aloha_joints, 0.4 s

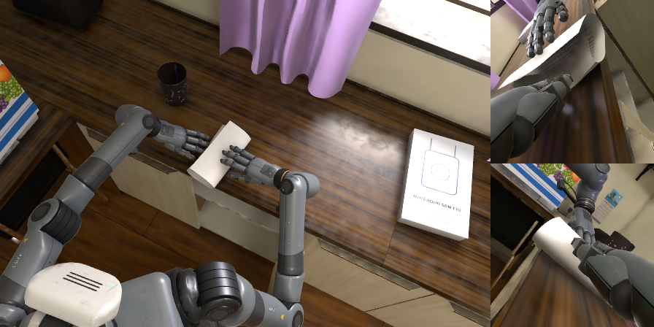R joints -23 29 39 122 92 -77 -53, 397 -423 754, 33 26 -91, 70 57 42, 28, tips 58 103 74, 33 142 96, 6 153 101, -22 144 97. L joints 79 -8 -52 36 92 -67 -68, 563 -246 743, 7 -10 -99, 38 92 -6, 28, tips 58 -103 74, 33 -143 96, 6 -153 101, -22 -144 97. Torso joints 490. Camera -48 -201 1883, 39 -19 -90, -33 -94 5
[1.370, -0.142, -0.902, 0.624, 1.611, -1.166, -1.188, 0.30, 0.058, -0.103, 0.074, 0.033, -0.143, 0.096, 0.006, -0.153, 0.101, -0.022, -0.144, 0.097, -0.404, 0.507, 0.685, 2.121, 1.604, -1.353, -0.921, 0.29, 0.058, 0.103, 0.074, 0.033, 0.142, 0.096, 0.006, 0.153, 0.101, -0.022, 0.144, 0.097, 0.490]

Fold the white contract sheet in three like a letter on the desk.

[1.416, -0.202, -0.922, 0.508, 1.595, -1.177, -1.201, 0.14, 0.058, -0.103, 0.073, 0.034, -0.142, 0.096, 0.006, -0.130, 0.120, -0.022, -0.144, 0.097, -0.398, 0.510, 0.680, 2.109, 1.603, -1.352, -0.924, 0.29, 0.058, 0.103, 0.074, 0.033, 0.143, 0.097, 0.006, 0.152, 0.102, -0.022, 0.144, 0.097, 0.489]
